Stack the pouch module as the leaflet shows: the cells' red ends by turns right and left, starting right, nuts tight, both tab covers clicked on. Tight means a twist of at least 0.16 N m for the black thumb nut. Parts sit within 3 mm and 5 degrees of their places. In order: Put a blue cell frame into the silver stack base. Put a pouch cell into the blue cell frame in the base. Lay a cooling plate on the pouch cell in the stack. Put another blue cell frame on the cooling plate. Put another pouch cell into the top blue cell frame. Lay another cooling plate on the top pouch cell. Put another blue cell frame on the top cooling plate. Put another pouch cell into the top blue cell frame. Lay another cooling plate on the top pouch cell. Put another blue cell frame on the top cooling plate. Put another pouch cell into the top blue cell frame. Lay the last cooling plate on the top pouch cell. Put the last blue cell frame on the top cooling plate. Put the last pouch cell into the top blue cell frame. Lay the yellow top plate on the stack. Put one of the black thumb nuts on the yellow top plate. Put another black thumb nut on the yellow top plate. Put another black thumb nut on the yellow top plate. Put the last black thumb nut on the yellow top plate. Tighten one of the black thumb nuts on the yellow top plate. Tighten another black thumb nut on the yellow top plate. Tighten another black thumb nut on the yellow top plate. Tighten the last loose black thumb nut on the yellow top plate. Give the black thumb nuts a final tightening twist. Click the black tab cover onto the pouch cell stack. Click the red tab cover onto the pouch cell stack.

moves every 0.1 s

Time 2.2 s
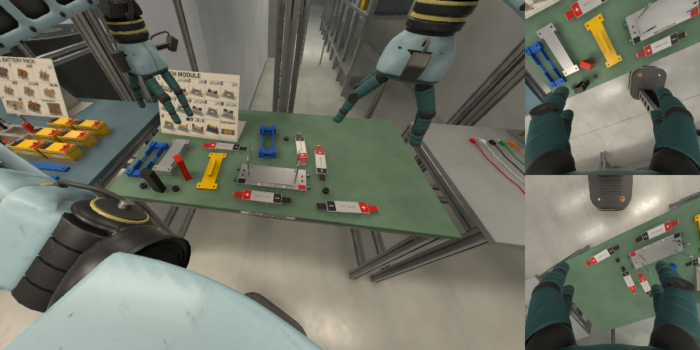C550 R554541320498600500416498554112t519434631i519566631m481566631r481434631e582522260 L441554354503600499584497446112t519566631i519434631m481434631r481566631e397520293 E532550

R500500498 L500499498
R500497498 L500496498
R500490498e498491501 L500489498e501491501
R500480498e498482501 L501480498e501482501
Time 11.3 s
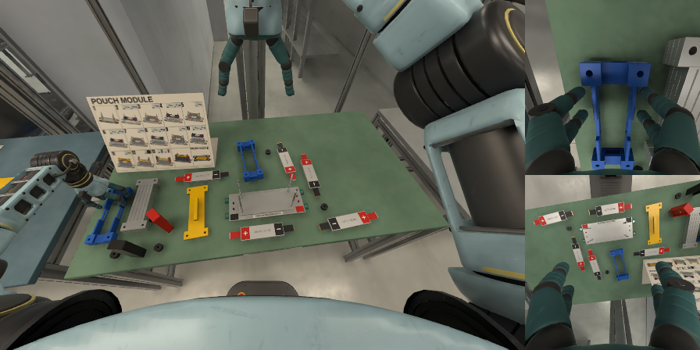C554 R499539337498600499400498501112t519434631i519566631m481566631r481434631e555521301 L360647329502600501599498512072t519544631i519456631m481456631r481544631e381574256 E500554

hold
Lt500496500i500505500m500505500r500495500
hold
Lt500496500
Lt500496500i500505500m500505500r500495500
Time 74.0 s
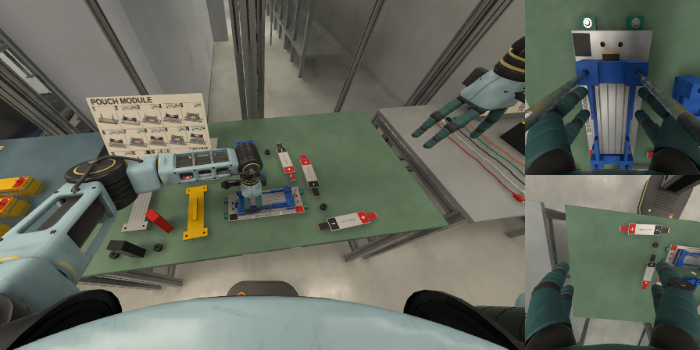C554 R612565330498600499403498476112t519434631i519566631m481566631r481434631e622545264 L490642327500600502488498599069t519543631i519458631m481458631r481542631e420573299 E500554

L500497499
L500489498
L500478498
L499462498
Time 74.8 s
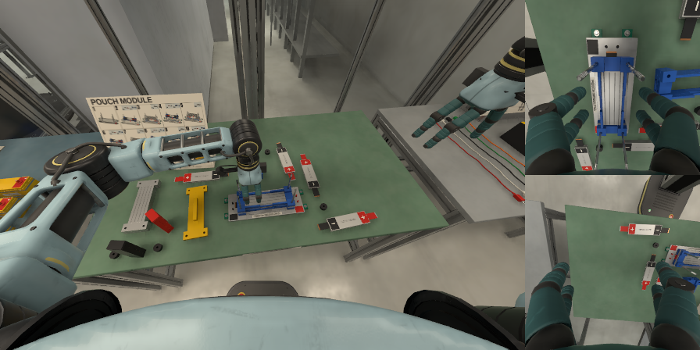C554 R612565330498600499403498476112t519434631i519566631m481566631r481434631e622545264 L490621327501600503488497599068t519542631i519457631m481458631r481542631e418565301 E500554

L483459508t500496500i500504500r500496500
L475475512t500496500i500506500m500506500r500494500
L470486516t500490499i500514499m500514499r500486499
L467494518t500501500i500499500m500499500r500501500
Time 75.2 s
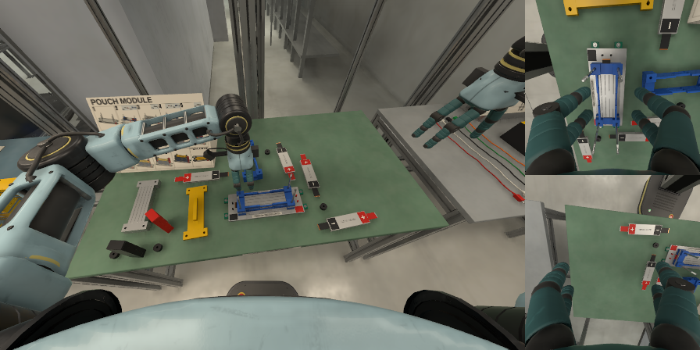C554 R612565330498600499403498476112t519434631i519566631m481566631r481434631e622545264 L483610331500600502488498599053t519535631i519466631m481466631r481534631e413560300 E500554

L466498519t500503500i500496500m500496500r500504500
L466500519
L465500519
L465502519500499501500
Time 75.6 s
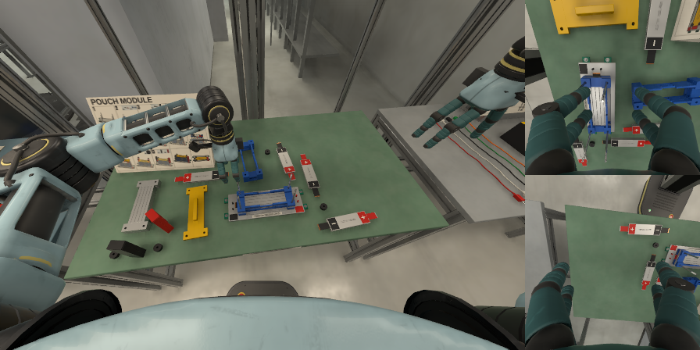C554 R612565330498600499403498476112t519434631i519566631m481566631r481434631e622545264 L472610337500600502488498599059t519538631i519462631m481462631r481537631e408559297 E500554

L466505519
L468510519
L469514518
L470518516
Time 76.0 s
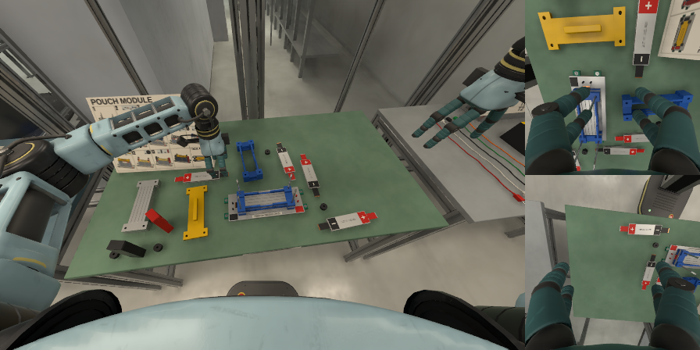C554 R612565330498600499403498476112t519434631i519566631m481566631r481434631e623545264 L462612344500600501488499599059t519538631i519462631m481462631r481538631e404559295 E500554

L471521515
L472523514
L473524515
L473524515
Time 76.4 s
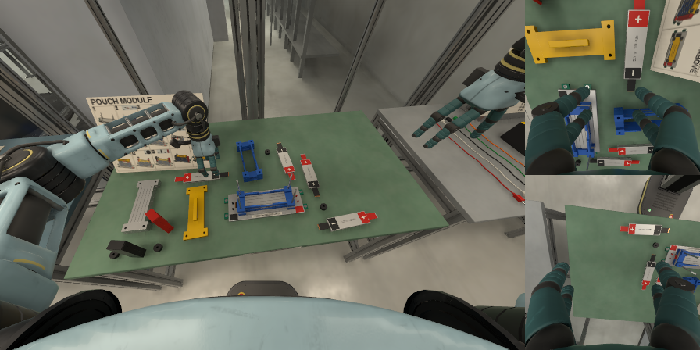C554 R612565330498600499403498476112t519434631i519566631m481566631r481434631e623545264 L453620349500600501488499599059t519538631i519462631m481462631r481538631e402561293 E500554

L472523515
L471523515
L470524516501500501500
L470524516
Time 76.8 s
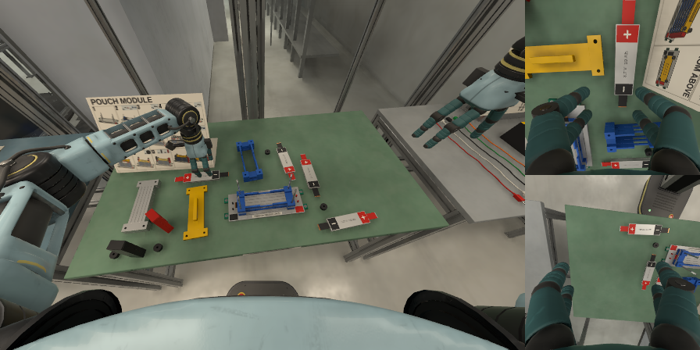C554 R612565330498600499403498476112t519434631i519566631m481566631r481434631e623545264 L444628355500600501488499599059t519538631i519462631m481462631r481538631e402564292 E500554

L471523515
L475526512
L480527510
L487521506
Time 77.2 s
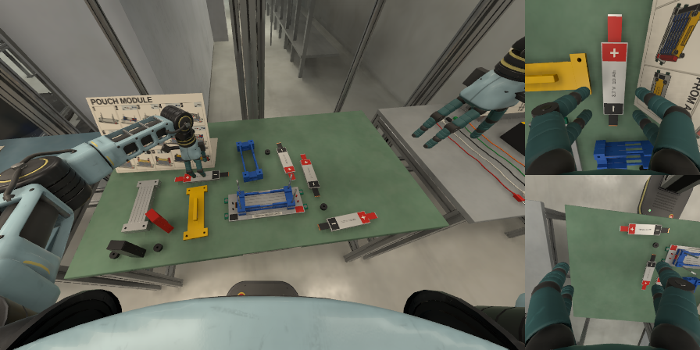C554 R612565330498600499403498476112t519434631i519566631m481566631r481434631e623545264 L436636360499600501488499599059t519538631i519462631m481462631r481538631e403566292 E500554

hold
hold
hold
L499500499501500500500
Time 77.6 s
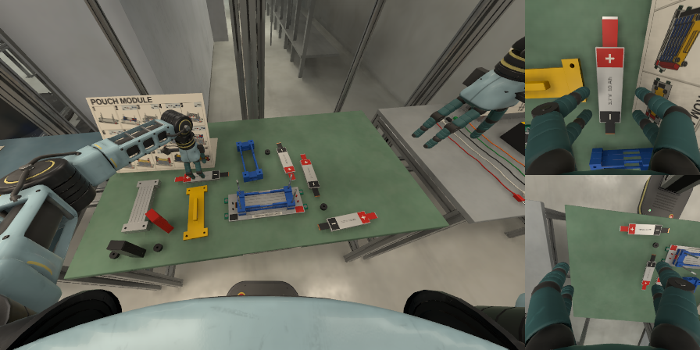C554 R612565330498600499403498476112t519434631i519566631m481566631r481434631e623545264 L434639361499600502488498599059t519538631i519462631m481462631r481538631e403567292 E500554

hold
hold
L499506498
L499514497
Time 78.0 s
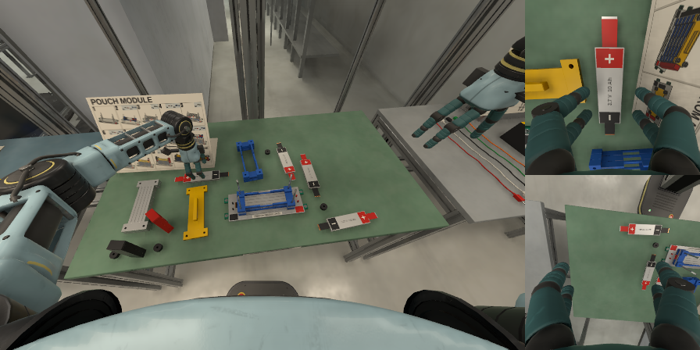C554 R612565330498600499403498476112t519434631i519566631m481566631r481434631e623545264 L434640361499600502488497599059t519538631i519462631m481462631r481538631e403568292 E500554

L499522496
L498526497
L498524498
L499519499
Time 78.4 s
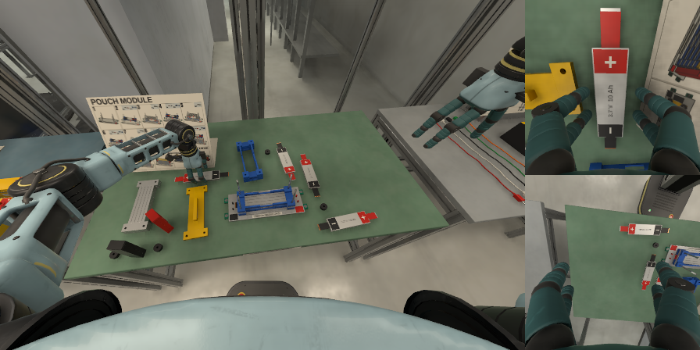C554 R612565330498600499403498476112t519434631i519566631m481566631r481434631e623545264 L434648360499600502488498599059t519538631i519462631m481462631r481538631e405571292 E500554

L500512498
hold
hold
Lt500495500i500505500m500505500r500495500
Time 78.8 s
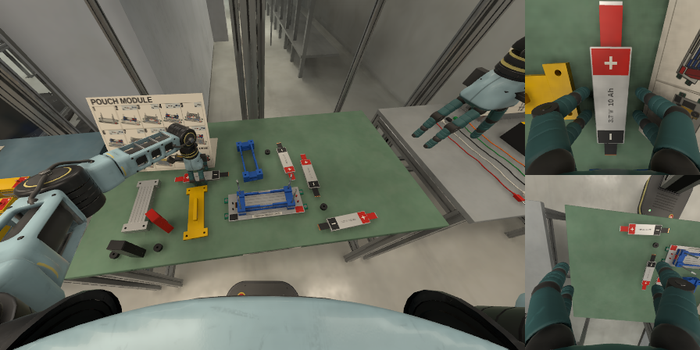C554 R612565330498600499403498476112t519434631i519566631m481566631r481434631e623545264 L434650360499600502488497599059t519538631i519462631m481462631r481538631e406572292 E500554

hold
Lt500495500i500505500m500505500r500495500
Lt500495500i500505500m500505500r500495500
Lt500495500i500505500m500505500r500495500
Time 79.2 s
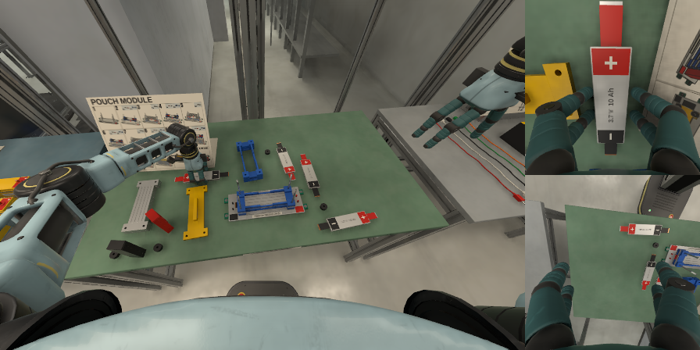C554 R612565330498600499403498476112t519434631i519566631m481566631r481434631e623545264 L434650360499600502488497599047t519531631i519468631m481467631r481533631e406572292 E500554

Lt500495500i500505500m500505500r500495500
Lt500495500i500499500m500505500r500495500
Lt500501500m500501500r500495500
Lt500501500r500495500
L499500499t500497499i500506499m500506499r500496499
Lt500491498i500514497m500514497r500488497
Lt500486496i500521495m500521494r500481494
